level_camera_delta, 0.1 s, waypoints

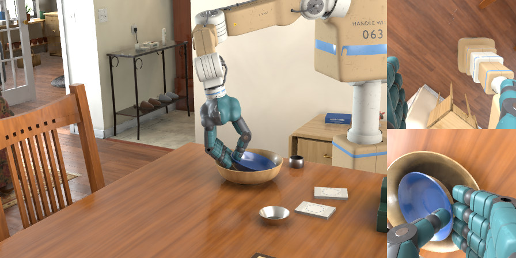R 92 564 1580, 23 97 -3, -97 23 12, 2, tips 0 -15 180, 43 12 183, 14 12 183, -14 12 183, -43 12 183. L 1016 207 1857, 1 100 0, -98 1 -22, 156, tips 0 97 180, 43 -93 183, 14 -93 183, -14 -93 183, -43 -93 183. Camera 641, -1 29 96, 100 4 0

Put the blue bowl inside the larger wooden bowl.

R493490501499500501511t500494500i500505500m500506500r500506500l500505500 L499500500500500500500
